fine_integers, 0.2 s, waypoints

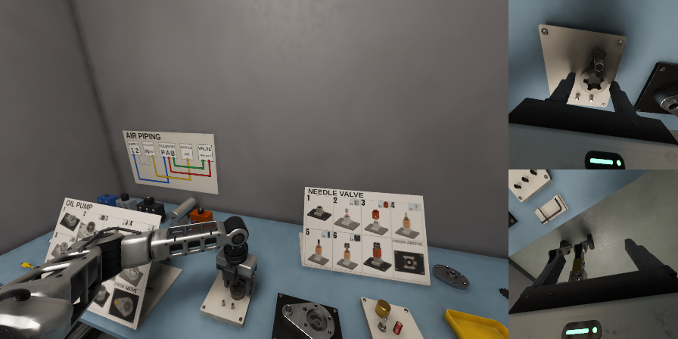R 329 -302 212, 0 0 -100, -1 -100 0, 110. L 424 278 47, 0 0 -100, 14 -99 0, 64. Base. Camera 121 46 563, 82 47 -33, 49 -87 0
32862,-30166,21192,-31390,132,-2,11000,42429,27796,4654,-31328,-2258,49,6367,0,0,0

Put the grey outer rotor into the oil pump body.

32856,-30166,21195,-31391,133,-2,11000,42465,27780,4425,-31334,-2254,4,6367,-1,1,3
